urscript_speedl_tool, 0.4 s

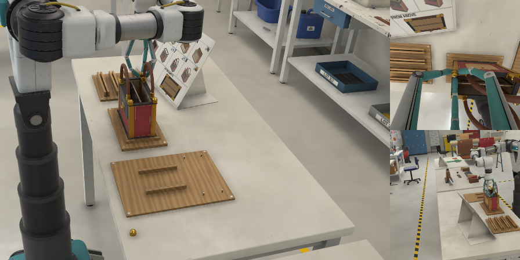R -137 748 1570, 0 100 1, -15 1 -99, 19, tips 0 -17 199, 14 8 199, -13 7 198. Base. Camera 909, 4 53 85, 100 -8 0

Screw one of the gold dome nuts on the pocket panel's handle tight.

speedl(in_tool([-0.001, 0.000, 0.000, -0.01, -0.01, -1.91]), a=5)
rq_move(217)
set_thumb([0.000, 0.000, 0.000])
set_index([0.000, 0.001, 0.000])
set_middle([-0.007, 0.003, 0.001])
set_base([0.000, 0.000, 0.000])
